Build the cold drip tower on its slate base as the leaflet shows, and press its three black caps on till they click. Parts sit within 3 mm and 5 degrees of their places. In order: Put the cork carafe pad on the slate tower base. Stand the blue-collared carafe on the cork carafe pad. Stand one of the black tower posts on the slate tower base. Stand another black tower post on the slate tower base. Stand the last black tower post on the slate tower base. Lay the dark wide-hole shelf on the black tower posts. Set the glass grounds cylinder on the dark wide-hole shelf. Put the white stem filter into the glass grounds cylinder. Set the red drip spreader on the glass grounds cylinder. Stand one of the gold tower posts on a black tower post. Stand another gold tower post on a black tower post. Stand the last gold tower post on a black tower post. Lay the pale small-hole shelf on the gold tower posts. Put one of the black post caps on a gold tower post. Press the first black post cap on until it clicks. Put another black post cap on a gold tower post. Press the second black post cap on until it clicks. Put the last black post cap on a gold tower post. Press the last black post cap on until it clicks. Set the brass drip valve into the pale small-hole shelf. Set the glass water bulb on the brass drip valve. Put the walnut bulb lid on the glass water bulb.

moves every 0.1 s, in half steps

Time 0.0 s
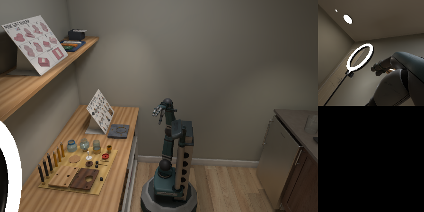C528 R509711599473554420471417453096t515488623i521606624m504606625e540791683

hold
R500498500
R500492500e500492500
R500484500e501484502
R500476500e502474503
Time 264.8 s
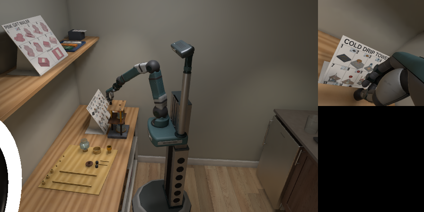C528 R407731703500600500416500554004t515538624i524557626m506556625e497634649

R500504500
R500506500
R500510500
R500516500
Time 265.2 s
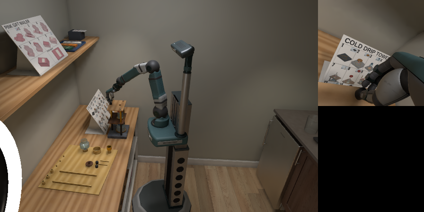C528 R407733703500600501416500554004t515537624i524556626m506556625e497634650

R500522500m500501500
R500530500
R502538499m500504502
R502540496m500504504
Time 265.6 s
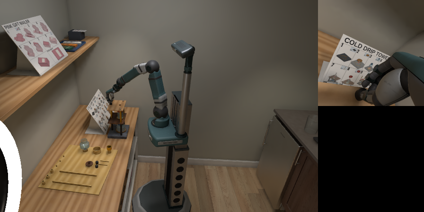C528 R406734704499600501416498554004t515537624i524556626m506554622e495635650

R502538496t500501500i500498499m500505503
Rt501506498i500496498m500502502
hold
Rt501505499
R500534497
R500526497
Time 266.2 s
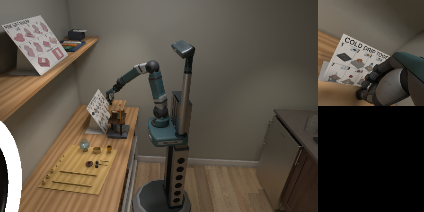C528 R407734704499600501416498554002t515538623i524553624m506556622e496635650

R500518497t501503499
R500506497t501499500i500504501m500503503
R500496497t500492501i500511501m500508503
R499484498t500490501i500512501m501509503
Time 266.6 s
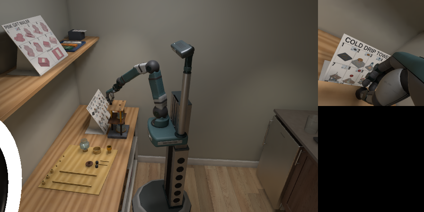C528 R407733703500600500416500554011t515534624i524560625m506561624e496635650

R499480498t500491501m501508502
Rt500496500m500503500
R500498500m500501500
hold
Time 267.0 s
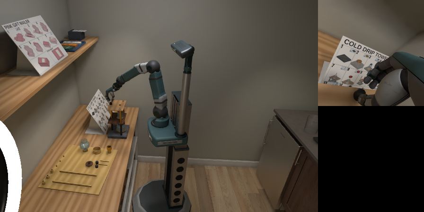C528 R407731703500600500416500554022t515529624i524565625m506566625e497634649

hold
R500482493
R499468478500496500500t500493500i500506500m500506500
R498476444500488500500i500507500m500507500
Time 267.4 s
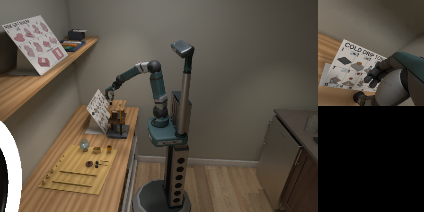C528 R407727700500600500414500552029t515525624i524569625m507569625e499634648

R496498411500482500500m500505500
R494518395500478500500
R492532393499476498500
R493544398499476498500
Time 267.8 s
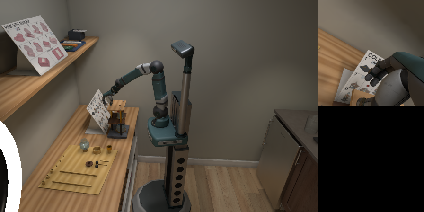C528 R406731679500600501407500537036t515522624i524572625m507572625e503633643

R492554399500478500500
R492560399498478501500
R493560400498476501500
R493560400500476500500
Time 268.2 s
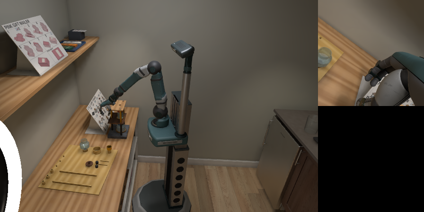C528 R404741662500600501403500523036t515522624i524572625m507572625e500633642

R493558400499476498500
R494558399499476498500
R494560399498476501500
R494560399498476501500
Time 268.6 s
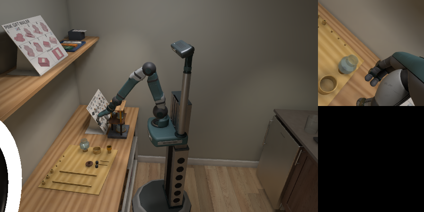C528 R403755640500600501400500504036t515522624i524572625m507572625e491635640

R494560399498476501500
R494560399500476500500
R494558399500476500500
R494558399498476501500
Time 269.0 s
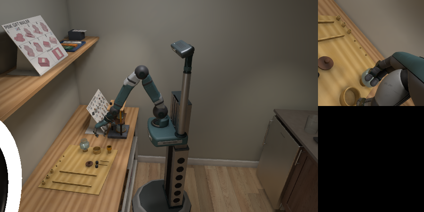C528 R402767620500600501401500486036t515522624i524572625m507572625e478640635

R496560401498478501500
R497562402499478498500
R495564404499480498500
R495568406498480501500
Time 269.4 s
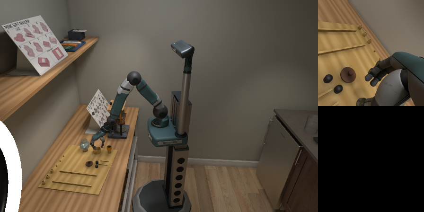C528 R401779603501600501404501472036t515522624i524572625m507572625e466648625

R497570410498482501500
R499570418498484501500
R498566431498486501500
R498554454500490500500
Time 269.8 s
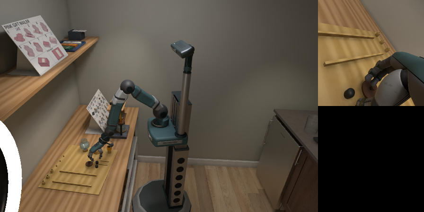C528 R400795585500600501408500460036t515522624i524572625m507572625e456659614

R500540477
R501522492
R500508497498500501500
R502500499
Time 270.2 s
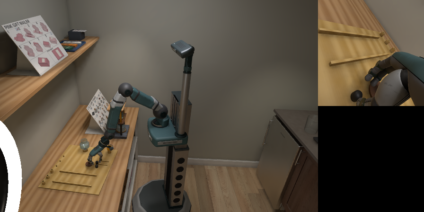C528 R400799584500600500409500459036t515522624i524572625m507572625e453664612

hold
R500502500
R500520503
R500538503
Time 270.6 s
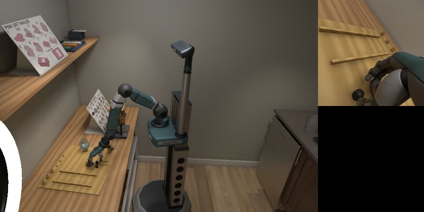C528 R400800584500600500409500459036t515522624i524572625m507572625e452665611

R500544503
R501538502
R501522502
hold
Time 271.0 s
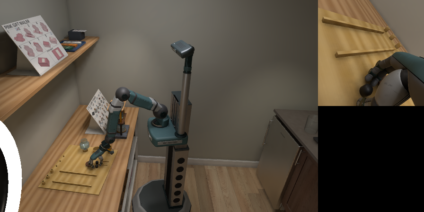C528 R400808584500600500409500459036t515522624i524572625m507572625e448671610

hold
Rt500505500i500495500m500495500
R500500500
Ri500495500m500495500
Rt500503500i500495500m500495500
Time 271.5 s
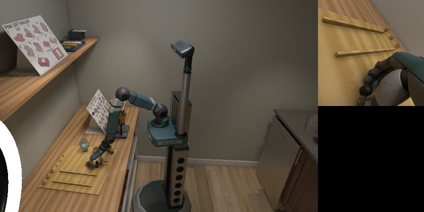C528 R400808584500600500409500459026t515526624i524568625m507567625e448671610

Rt500503500i500495500m500495500
Rt500503500i500495500m500495500
Rt500503500i500495500m500494500
Rt500504500i500495500m500494500
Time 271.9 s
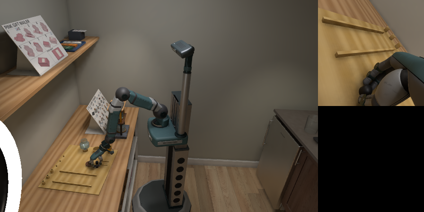C528 R400808584500600500409500459018t515529624i524562625m507561626e448671610

Rt500499500i500495500m500500499
Rt500502500i500499500m500498499
Rt501508498i499498499m499496498
Rt501511497m499495498
